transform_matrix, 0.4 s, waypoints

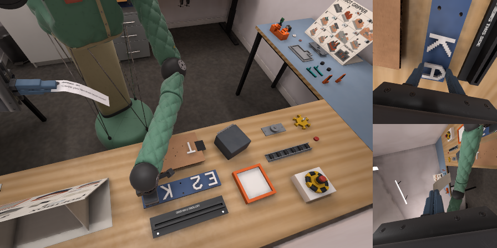R 665 -262 486, 34 92 -20, -7 -19 -98, 0. L 893 -182 36, 0 0 -100, 94 -35 0, 53. Camera 1112 -220 823, -43 37 -83, 61 79 4
right matrix: 0.937 -0.069 0.344 0.665 -0.351 -0.193 0.916 -0.262 0.003 -0.979 -0.205 0.486; gripper: 0.000
left matrix: 0.351 0.936 0.001 0.893 0.936 -0.351 0.002 -0.182 0.003 0.000 -1.000 0.036; gripper: 0.053

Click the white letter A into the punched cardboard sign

right matrix: 0.937 -0.068 0.344 0.665 -0.350 -0.193 0.917 -0.261 0.004 -0.979 -0.205 0.486
left matrix: 0.351 0.936 0.001 0.871 0.936 -0.351 0.002 -0.127 0.002 0.000 -1.000 0.071; gripper: 0.044
